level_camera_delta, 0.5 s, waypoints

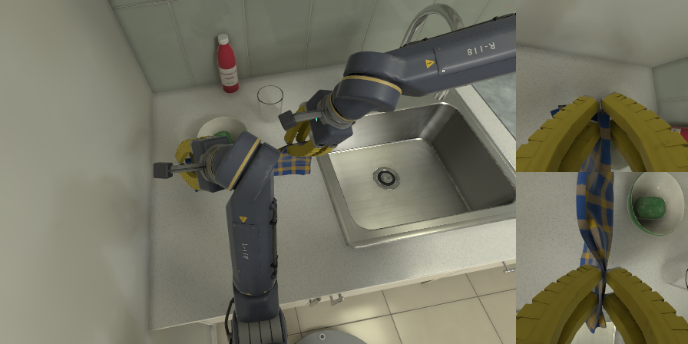R 62 520 374, -41 89 17, -15 -26 95, 3. L -172 506 329, -60 65 47, -13 -66 74, 2. Camera 719, -3 86 51, 100 4 0

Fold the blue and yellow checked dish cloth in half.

R500500500500500500503 L500500500500500500503
